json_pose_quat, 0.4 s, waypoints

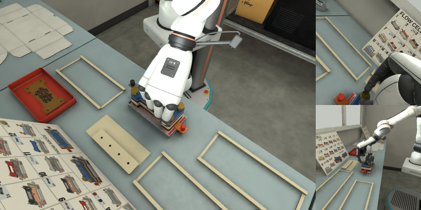R 443 529 100, 0 0 -100, 86 51 0, 7, tips 21 46 176, 22 87 178, 10 61 96, -14 57 86, -30 57 77. Base. Camera 633 753 561, -32 -48 -82, -85 53 2
{"arm": {"position": [0.443, 0.529, 0.100], "rotation": [0.001, -0.492, -0.870, 0.000], "gripper": 0.007, "thumb": [0.021, 0.046, 0.176], "index": [0.022, 0.087, 0.178], "middle": [0.010, 0.061, 0.096], "ring": [-0.014, 0.057, 0.086], "little": [-0.030, 0.057, 0.077]}, "base": [0.000, 0.000, 0.000]}

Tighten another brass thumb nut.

{"arm": {"position": [0.443, 0.530, 0.100], "rotation": [0.000, -0.676, -0.737, 0.001], "gripper": 0.000, "thumb": [0.023, 0.063, 0.171], "index": [0.024, 0.073, 0.173], "middle": [0.010, 0.062, 0.090], "ring": [-0.014, 0.058, 0.081], "little": [-0.030, 0.058, 0.073]}}
